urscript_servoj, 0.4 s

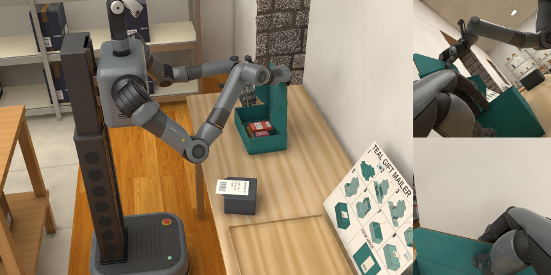R joints 37 12 -18 107 27 -70 45, 655 7 1079, 19 62 -76, 96 6 29, 0, tips 17 40 122, 24 54 125, 6 53 124, -13 51 121. L joints 20 32 0 76 120 -85 -83, 554 174 871, 9 -79 -61, -7 60 -79, 31, tips 17 -23 124, 26 -70 125, 6 -71 125, -15 -70 121. Torso joints 629. Base. Camera 181 -1681 2021, 8 81 -57, 99 -12 -3
servoj([0.6533, 0.2096, -0.3068, 1.8629, 0.4708, -1.2135, 0.7858]) # right
rq_move(255) # right
set_thumb([0.017, 0.040, 0.122]) # right
set_index([0.024, 0.054, 0.125]) # right
set_middle([0.006, 0.053, 0.124]) # right
set_ring([-0.013, 0.051, 0.121]) # right
servoj([0.3430, 0.5533, -0.0027, 1.3261, 2.0949, -1.4856, -1.4514]) # left
rq_move(173) # left
set_thumb([0.017, -0.023, 0.124]) # left
set_index([0.026, -0.070, 0.125]) # left
set_middle([0.006, -0.071, 0.125]) # left
set_ring([-0.015, -0.070, 0.121]) # left
set_torso([0.629])
set_base([0.000, 0.000, 0.0000])

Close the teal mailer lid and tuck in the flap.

servoj([0.4494, 0.2038, -0.3727, 1.9765, 0.3035, -0.8798, 0.6727]) # right
set_thumb([0.021, 0.065, 0.110]) # right
set_index([0.023, 0.036, 0.116]) # right
set_middle([0.006, 0.045, 0.120]) # right
set_ring([-0.013, 0.047, 0.119]) # right
servoj([0.3451, 0.5538, -0.0126, 1.3201, 2.0806, -1.4801, -1.4473]) # left
rq_move(214) # left
set_index([0.026, -0.069, 0.125]) # left
set_middle([0.006, -0.061, 0.122]) # left
set_ring([-0.015, -0.071, 0.121]) # left
set_base([0.000, 0.000, 0.0003])
